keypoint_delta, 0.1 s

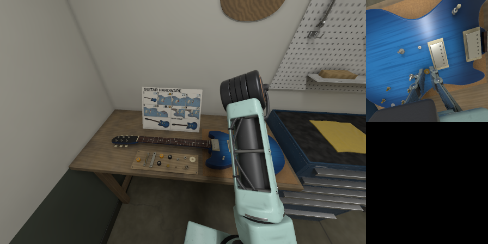R 346 615 521, 0 100 0, -99 0 12, 16. Base. Head 15 42. Camera 687, 0 67 74, 100 0 0

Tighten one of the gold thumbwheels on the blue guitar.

R500500500483500497517500503
